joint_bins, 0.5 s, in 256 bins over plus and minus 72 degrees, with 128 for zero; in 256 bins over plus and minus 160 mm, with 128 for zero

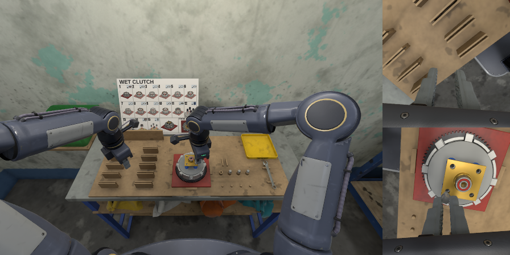R joints -4 44 32 97 -45 64 -47, 447 -33 129, 0 0 -100, 96 26 0, 9. L joints 23 19 28 109 -34 60 -22, 413 246 164, 0 0 -100, -71 -70 0, 24. Torso joints 587. Base. Camera 54 0 723, 70 -1 -72, -1 -100 0

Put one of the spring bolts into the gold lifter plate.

128 129 127 127 128 128 128 0 128 128 128 128 128 128 128 55 128 128 128 128
